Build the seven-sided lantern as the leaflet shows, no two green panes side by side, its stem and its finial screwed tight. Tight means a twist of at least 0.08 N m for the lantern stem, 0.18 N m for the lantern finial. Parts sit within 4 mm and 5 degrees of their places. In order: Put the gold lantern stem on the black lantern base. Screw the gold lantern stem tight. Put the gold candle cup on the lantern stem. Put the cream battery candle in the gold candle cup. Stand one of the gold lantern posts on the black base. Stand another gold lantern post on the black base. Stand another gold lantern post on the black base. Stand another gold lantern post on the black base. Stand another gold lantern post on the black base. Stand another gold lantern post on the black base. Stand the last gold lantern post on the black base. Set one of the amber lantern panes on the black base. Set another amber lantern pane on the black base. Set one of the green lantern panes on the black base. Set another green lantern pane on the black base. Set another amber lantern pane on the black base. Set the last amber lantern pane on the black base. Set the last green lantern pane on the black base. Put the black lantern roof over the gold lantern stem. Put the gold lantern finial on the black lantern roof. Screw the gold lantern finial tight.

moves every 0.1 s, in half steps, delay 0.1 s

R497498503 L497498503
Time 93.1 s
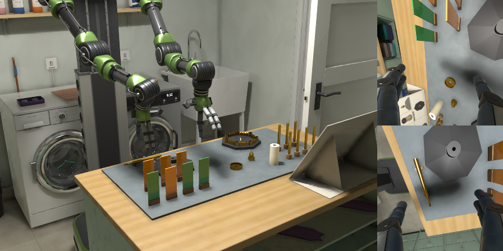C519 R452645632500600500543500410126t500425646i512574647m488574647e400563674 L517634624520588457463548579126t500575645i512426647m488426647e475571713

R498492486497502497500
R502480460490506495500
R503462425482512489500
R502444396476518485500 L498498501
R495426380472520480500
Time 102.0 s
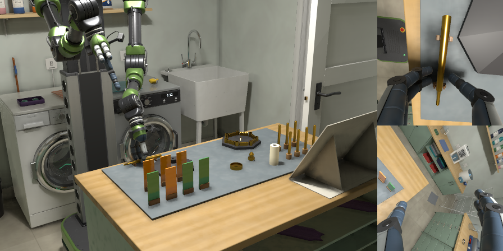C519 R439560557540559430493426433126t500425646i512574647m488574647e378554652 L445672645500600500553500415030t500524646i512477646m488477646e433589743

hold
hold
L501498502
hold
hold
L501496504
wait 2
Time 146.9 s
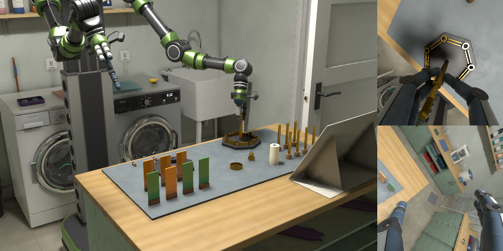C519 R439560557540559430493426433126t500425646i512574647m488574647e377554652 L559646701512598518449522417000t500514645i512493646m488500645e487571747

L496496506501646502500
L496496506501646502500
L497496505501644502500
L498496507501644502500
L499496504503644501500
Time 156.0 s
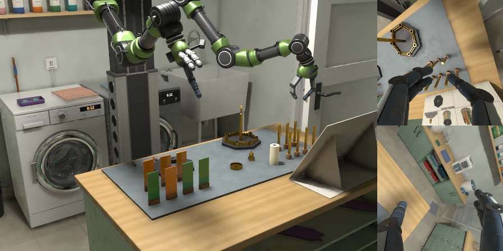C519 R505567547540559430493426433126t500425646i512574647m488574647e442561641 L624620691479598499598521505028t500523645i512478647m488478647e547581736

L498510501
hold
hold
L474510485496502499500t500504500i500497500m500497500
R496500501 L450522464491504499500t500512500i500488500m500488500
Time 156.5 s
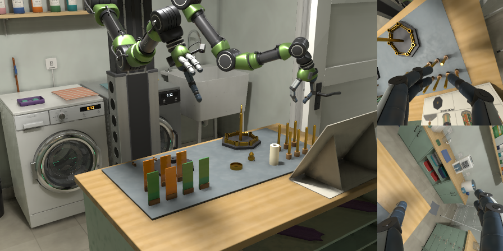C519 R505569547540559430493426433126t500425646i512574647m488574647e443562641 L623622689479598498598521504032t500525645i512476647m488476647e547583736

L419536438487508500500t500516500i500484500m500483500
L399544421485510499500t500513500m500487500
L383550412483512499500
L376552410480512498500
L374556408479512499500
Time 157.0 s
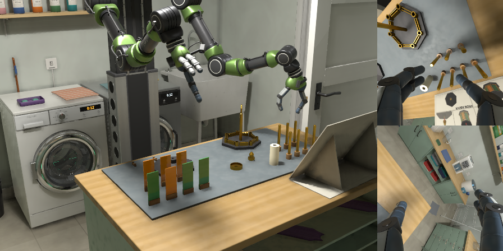C519 R505569547540559430493426433126t500425646i512574647m488574647e442562641 L605631674480597490598520496061t500540645i512462647m488462647e534590736

L376558408477512499500i500499500
L377560407477512499500
L377558407477512499500
L376560410477514499500
L375562412477514501500
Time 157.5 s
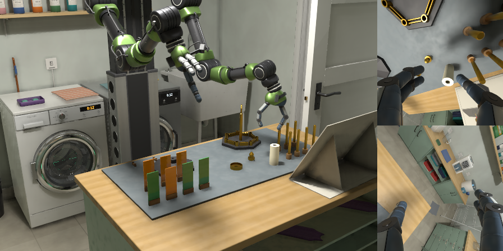C519 R505569547540559430493426433126t500425646i512574647m488574647e442562641 L580643654479595477597517484061t500540645i512461647m488462647e520596738

L375566412477514501500
L374568415475512500500
L374566417475512500500
L379564424475512500500
L402562439477512499500
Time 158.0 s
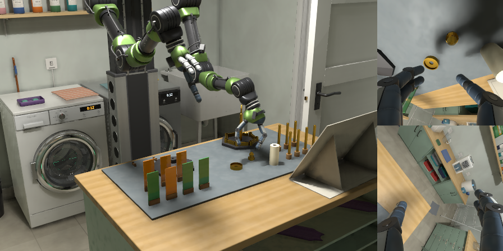C519 R505569547540559430493426433126t500425646i512574647m488574647e443562641 L555656636477590464595514473062t500540645i512461647m488462647e511598738

L430558458481510500500
L462542479487506500500
hold
hold
L499500503
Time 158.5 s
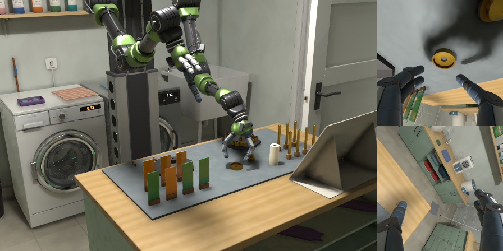C519 R505569547540559430493426433126t500425646i512574647m488574647e442562641 L546664630475587458594511468062t500540645i512461647m488462647e509598738

hold
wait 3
L503498501
hold
hold
hold
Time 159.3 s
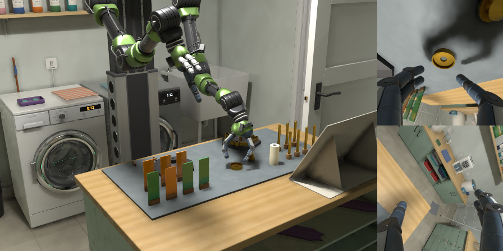C519 R505569547540559430493426433126t500425646i512574647m488574647e442562641 L546664630475587458594511468062t500540645i512461647m488462647e509598738

hold
L501518504
L502536506497502499500
L502548506
L499546504
L499532503500500500500
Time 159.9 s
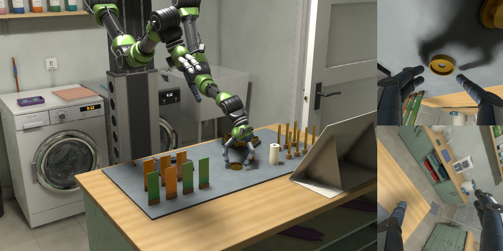C519 R505569547540559430493426433126t500425646i512574647m488574647e442562641 L546671630475587457594510467062t500540645i512461647m488462647e510598737

L499516503
hold
hold
hold
Lt500496500i500504500m500504500
Lt500495500i500505500m500505500
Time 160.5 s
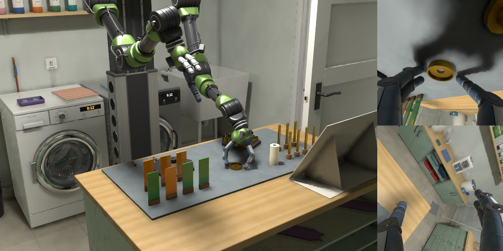C519 R505569547540559430493426433126t500425646i512574647m488574647e442562641 L547673630476587457594510467060t500539645i512462647m488462647e510598737

Li500505500m500505500
Lt500495500i500505500m500505500
Lt500495500i500505500m500505500
Li500505500
Lt500495501
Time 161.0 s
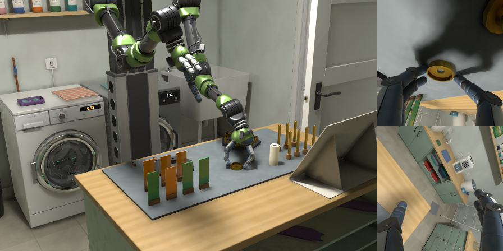C519 R505569547540559430493426433126t500425646i512574647m488574647e442562641 L547673630476587457594510467049t500535645i512469647m488469647e510598737

Lt500496500i500503499m500503499
Lt500491498i500507498m500508498
Lt500486496i500511497m500511497
Lt500489497i500510498m500507498
Lt500491498m500504499
Lt500498500i500506499m500497501
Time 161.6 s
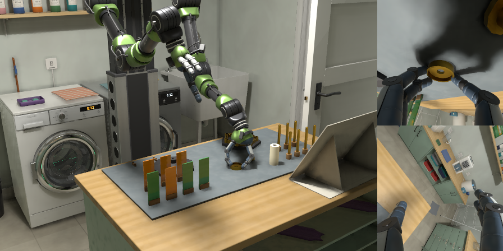C519 R505569547540559430493426433126t500425646i512574647m488574647e442562641 L546673630476587457594510467038t500530644i512469647m488479645e510598736

L499494503t500500501i500505500m500495502
L499488503
L501478502
L501468502i500506499m500499500
L501458502i500504499
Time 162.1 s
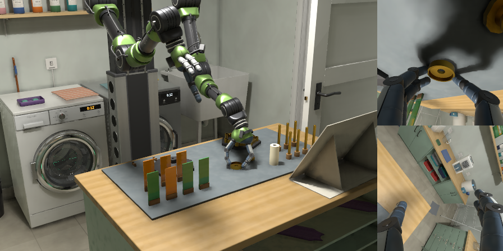C519 R505569547540559430493426433126t500425646i512574647m488574647e442562641 L547670630476587457594510467043t500532646i512470647m488474646e510598737

L501456502
L501466502
hold
hold
Li500505499m500501500
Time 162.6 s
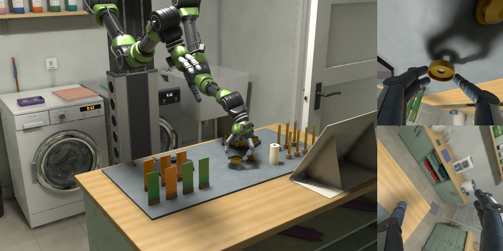C519 R505569547540559430493426433126t500425646i512574647m488574647e442562641 L547665630475587457594510467043t500532646i512470647m488474646e509599738

hold
hold
L504476526502490499500
L510454551502480499500
L519430584504468499500i500504499m500499500
L524416608506460498500i500503499
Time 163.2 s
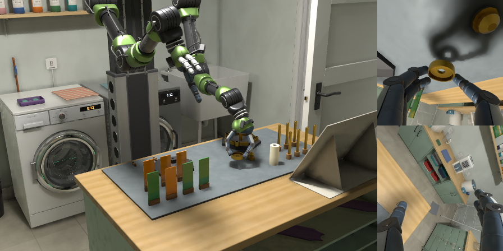C519 R505569547540559430493426433126t500425646i512574647m488574647e442562641 L548659637480588456596510476043t500532646i512470647m488475646e507601744

L529406623508454499500
L531402627508450499500i500504499
L531400627508448499500t500497499i500505499m500501500
L528402625508448498500t500496499
L524400627508448498500
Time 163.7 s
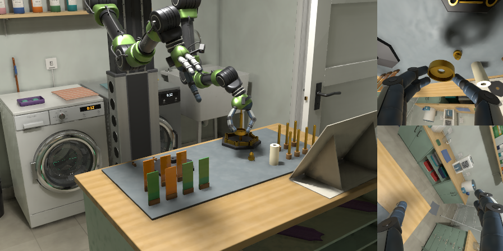C519 R505569547540559430493426433126t500425646i512574647m488574647e442562641 L555638664497590456599509513042t500532645i512470647m488475646e500604760

L520400628508446498500
L520402632506446498500
L521410636501444497500
L516432634495446497500
L509460625491450497500t500497500
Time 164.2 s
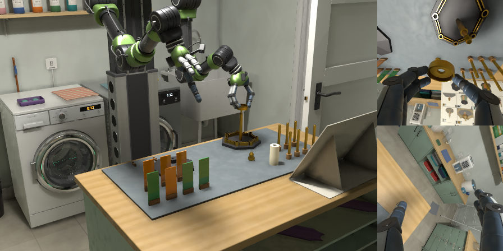C519 R505569547540559430493426433126t500425646i512574647m488574647e442562641 L559620690515590459587508549042t500532645i512470647m488475646e495604771

L501494594489462497500i500504500
L499516561491476497500
L497520528t500498500
L499514511m500499500
Li500504499
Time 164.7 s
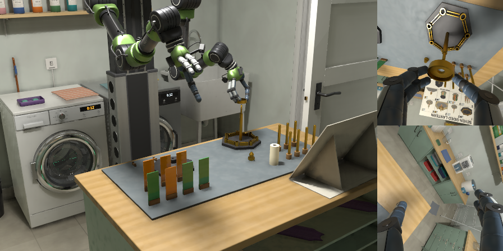C519 R505569547540559430493426433126t500425646i512574647m488574647e443562641 L559622700522587457579510560043t500532646i512470647m488475646e488603781

Lt500499499i500503499
Lm500499500
hold
L499500503t500496500i500505499m500501500
L499504503501500502500t500493499i500507499m500503499
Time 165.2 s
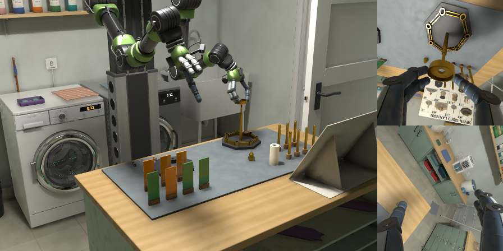C519 R505569547540559430493426433126t500425646i512574647m488574647e443562641 L559623700522588457579509560043t500532645i512470647m488474646e488603781

L499510503t500493499i500508499m500504499
L501514502i500507499
L499524503t500497499i500506499m500500501
L499540503t500498500i500505499m500498501
L499556503t500499500
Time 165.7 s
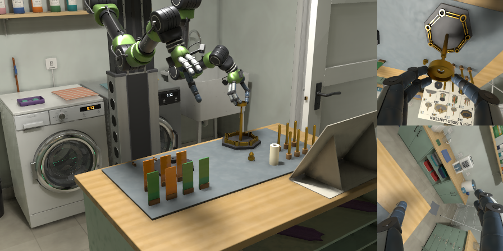C519 R505569547540559430493426433126t500425646i512574647m488574647e443562641 L560626700521588457579510560041t500531645i512469647m488476646e487603781

L497566503t500499500i500504499m500498500
L499572503t500499500
L498578501m500498500
L500588500m500499500
L501598502t500498500
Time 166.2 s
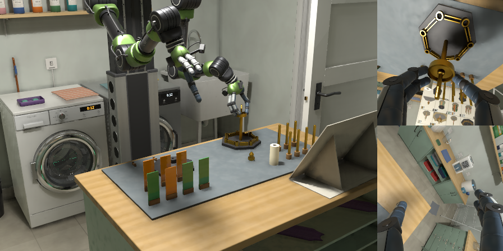C519 R505569547540559430493426433126t500425646i512574647m488574647e443562641 L560642700521588457579510560043t500532646i512470647m488474646e485602784

L499602503t500497499i500505499m500501500
L497604503t500496499
L497592503
L497576503
L499558503t500497500
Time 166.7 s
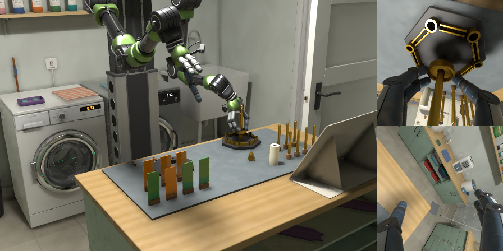C519 R505569547540559430493426433126t500425646i512574647m488574647e443562641 L560663700521588457579510560042t500532645i512470647m488475646e485602785

L499548503i500504500
L499536503t500498500
hold
Li500504499m500499500
Lt500499500i500503499
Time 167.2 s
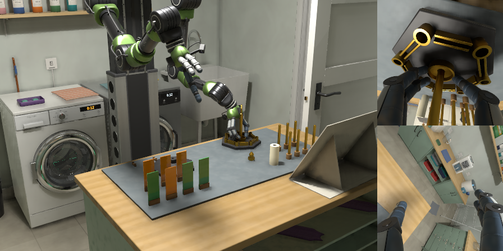C519 R505569547540559430493426433126t500425646i512574647m488574647e443562641 L560669700521588457579510560043t500532646i512470647m488474646e485602784

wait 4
Lt500499500i500501500
Lt500501500i500499500m500499500
Lt500503500i500498500m500498500
Lt500504500i500496500m500496500
Lt500505500i500495500m500495500
Lt500509500i500493500m500489500
Lt500510500
Lt500509500
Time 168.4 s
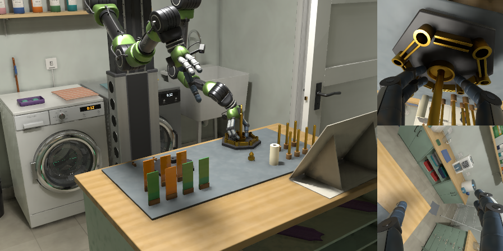C519 R505569547540559430493426433126t500425646i512574647m488574647e443562641 L559668700522588457579510560057t500538645i512463647m488466646e485602784

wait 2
L499500503
Lt500501500
L499498503
L499498503
L499496503t500499500
L497490505
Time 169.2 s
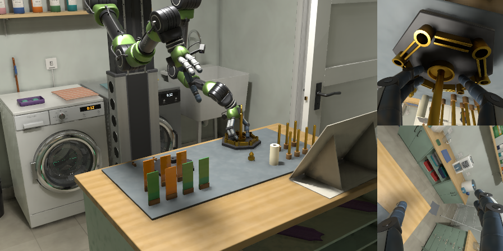C519 R505569547540559430493426433126t500425646i512574647m488574647e443562641 L559668701521588457579510560066t500544645i512461647m488461646e485602784

L492470515t500497500
L488444527t500496500
L483424539t500497500
L485414537502500499500
L495414504516498503500
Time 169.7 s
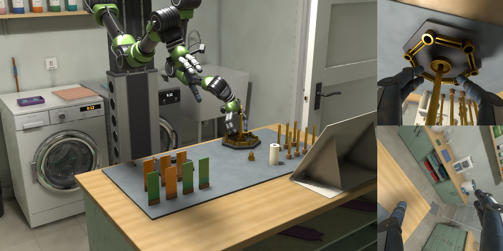C519 R505569547540559430493426433126t500425646i512574647m488574647e443562641 L557656706521588458579509560062t500540645i512461647m488461646e481601789

L510414459532498508500
L533414414536504514500
L553416384531510517500
L569430368515522514500
L578448363498532507500
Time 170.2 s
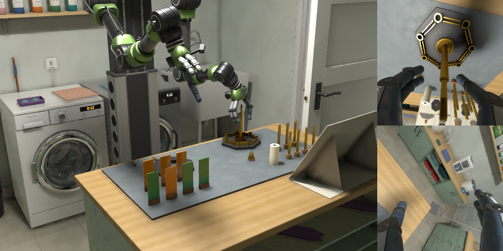C519 R505569546540559430493426433126t500425646i512574647m488574647e443562641 L564642690513596474581505558062t500540645i512461647m488461646e497604767

L579476367479540494500
L577502368463544485500
L571530370454544475500
L566548372448540470500
L551556391455532472500
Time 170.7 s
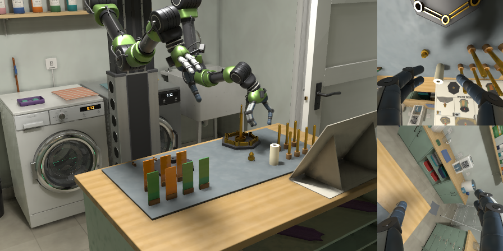C519 R505569547540559430493426433126t500425646i512574647m488574647e442562641 L581644660511585449596504528062t500540645i512461647m488461646e506603754

L535554413464522478500
L516538446477512487500
hold
L499506492
hold
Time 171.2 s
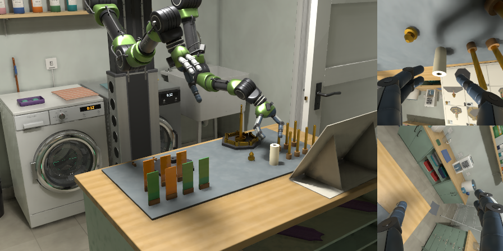C519 R505569547540559430493426433126t500425646i512574647m488574647e442562641 L585650650513577438598500521062t500540645i512461647m488461646e508602752

hold
hold
L503510491
L504520480500502500500
L505528471
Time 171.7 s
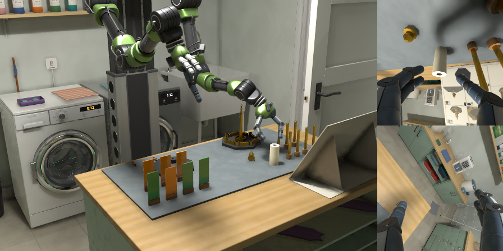C519 R505569547540559430493426433126t500425646i512574647m488574647e443562641 L585651649513577437598500521062t500540645i512461647m488461646e509602750

L505532469
L505530469
L504530473
L505528475
L503528478
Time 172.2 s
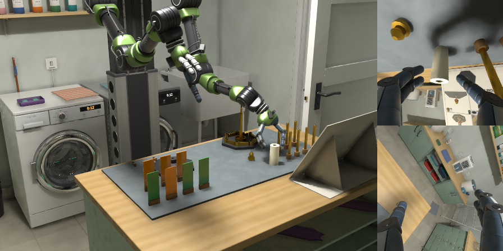C519 R505569547540559430493426433126t500425646i512574647m488574647e442562641 L587658642513577437598500520062t500540645i512461647m488461646e513600744

L501520485
hold
hold
hold
hold
Lt500495500i500505499m500505500
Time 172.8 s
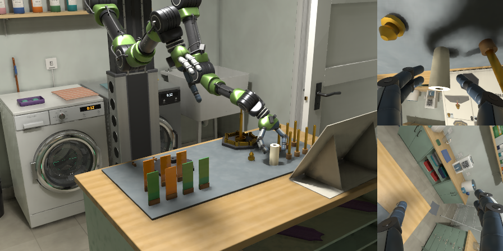C519 R505569547540559430493426433126t500425646i512574647m488574647e442562641 L587661641513577437598500520062t500540645i512461647m488461646e514599742

hold
Lt500495500i500505500m500505500
Lt500495500i500505500m500505500
Lt500495500i500505500m500505500
Lt500495500i500505500m500505500
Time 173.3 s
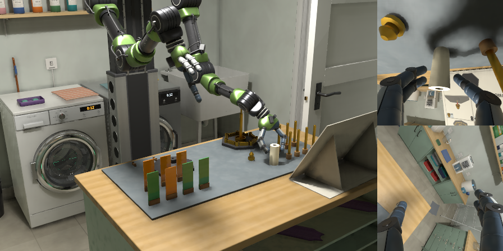C519 R505569547540559430493426433126t500425646i512574647m488574647e442562641 L587661641513577437598500520046t500532645i512469646m488469646e514599742

Lt500495500i500505500m500505500
Lt500495500i500505500m500505500
Lt500495500i500505500m500505500
Lt500495500i500505500m500505500
Lt500495500i500504500m500505500
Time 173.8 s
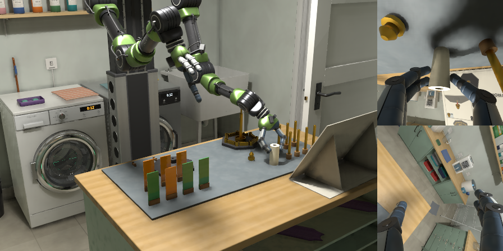C519 R505569547540559430493426433126t500425646i512574647m488574647e442562641 L587661641513577437598500520032t500525646i512476647m488476647e514599742

Lt500499500i500499500m500501500
Lt500494498i500504499m500504499
Lt500488496i500509498m500509498
L498494501t500484494i500513496m500513496
L498490501
L500480500t500485495i500513496m500513496
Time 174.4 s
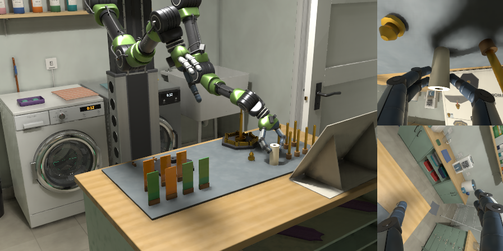C519 R505569547540559430493426433126t500425646i512574647m488574647e442562641 L587660641513577437598500520029t500523645i512476646m488477647e514599742

L501470502
L501460502
L499454503
L499460503
hold
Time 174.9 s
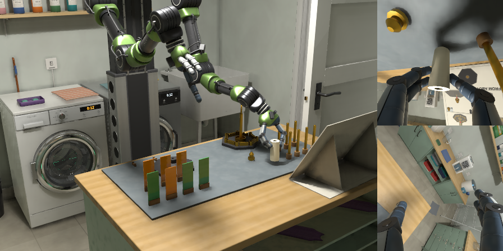C519 R505569547540559430493426433126t500425646i512574647m488574647e442562641 L587653641513577437598500520029t500523645i512476646m488477647e513599743

hold
L498496501498500501500
hold
hold
L491478524500502500500
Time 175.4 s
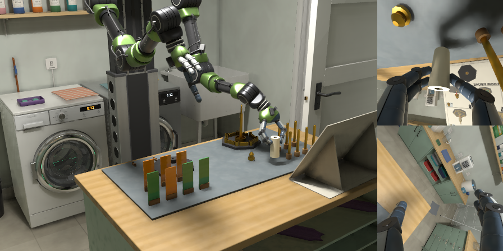C519 R505569547540559430493426433126t500425646i512574647m488574647e442562641 L587652640513576437598500520029t500523645i512476646m488477647e513599743

L482458548498504501500
L472432576499506503500
L464416598499510504500
L458406610498512507500
L453404616498512507500
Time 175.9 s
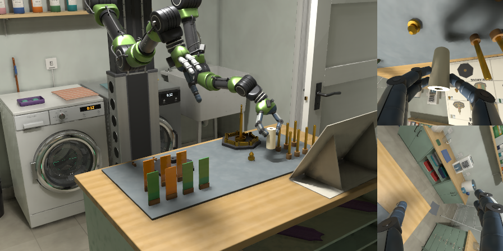C519 R505569547540559430493426433126t500425646i512574647m488574647e442562641 L583641652509576436599502517029t500523645i512476646m488477647e506603756

L453402616498514507500
L454400618498514507500
L456400617497514505500
L456402617499514504500
L450408617501512502500
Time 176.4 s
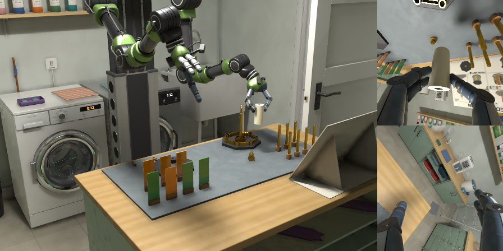C519 R505569547540559430493426433126t500425646i512574647m488574647e443562641 L572620678500575434600506507029t500523645i512476646m488477647e495604769

L443418617502510499500
L437438611505506496500
L438460600506502494500
L452492572506500494500
L470514543504500494500
